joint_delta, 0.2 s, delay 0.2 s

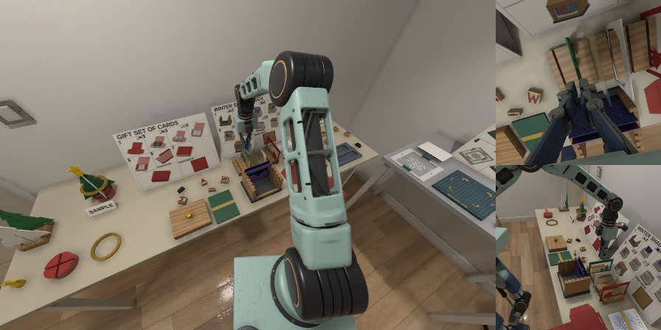R joints -3 47 13 78 -12 57 -1, 610 114 156, -1 0 -100, 33 -94 0, 7. Torso joints 405. Base. Camera -2 132 737, 65 -3 -76, -5 -100 0

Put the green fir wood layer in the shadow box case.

R500501502499495496487501 B500500500
